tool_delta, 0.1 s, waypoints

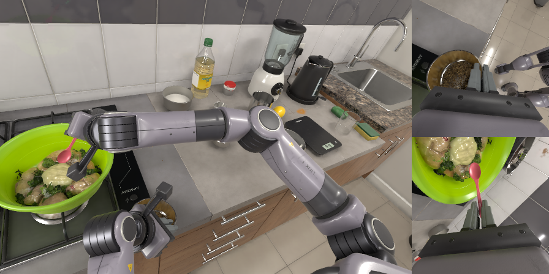R -230 405 399, -61 59 54, -78 -58 -25, 11. L 2 538 242, 43 80 43, 69 2 -72, 8. Camera 624, 12 68 72, 99 -17 0

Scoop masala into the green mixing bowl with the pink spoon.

R500500500500500500489 L501500500500501500492
